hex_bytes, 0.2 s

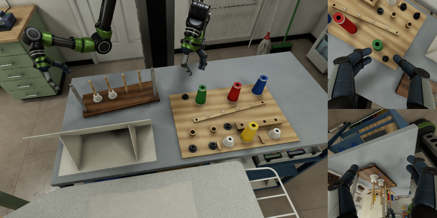R -569 718 757, 41 91 -6, 12 0 99, 110, tips 0 -65 146, 12 62 147, -12 63 147. L 124 604 677, 24 91 -35, -83 1 -55, 47, tips 0 33 146, 12 -32 147, -12 -32 146. Base. Camera 813, -3 80 60, 100 4 0

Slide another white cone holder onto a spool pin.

8008008008008008002018008008008008008008008008009AF84895882782079C9DA800800800800800800800800800800800800
